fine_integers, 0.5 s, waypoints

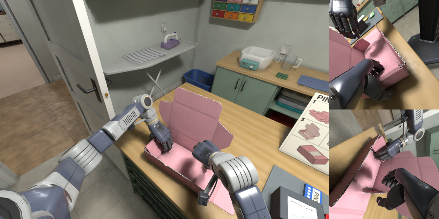R 466 -55 959, 42 -28 -86, 56 83 1, 41, tips 15 18 124, 21 75 125, 4 75 125, -12 75 122, -27 77 110. L 543 158 870, 3 10 -99, 36 93 11, 53, tips 15 -13 124, 21 -81 125, 4 -81 125, -13 -81 122, -27 -83 109. Base. Head 14 40. Camera 113 21 1487, 74 18 -65, 24 -97 0
46565,-5458,95859,7779,25048,-2016,4130,1478,1847,12421,2118,7473,12524,376,7483,12523,-1237,7531,12154,-2748,7703,10957,54279,15849,87047,5671,30697,1675,5275,1548,-1314,12448,2063,-8112,12473,399,-8066,12484,-1289,-8084,12156,-2718,-8280,10908,0,0,0,2444,7018

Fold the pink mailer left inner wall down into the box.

47537,-5916,94288,7819,25056,-2026,3601,1489,2451,12421,2119,7164,12524,376,7283,12523,-1237,7331,12154,-2748,7503,10957,54367,15883,86080,5569,30680,1968,5943,1564,-1307,12447,2063,-8986,12619,353,-8456,12693,-1295,-7905,12153,-2727,-8309,10940,14,-12,-4,2444,7018
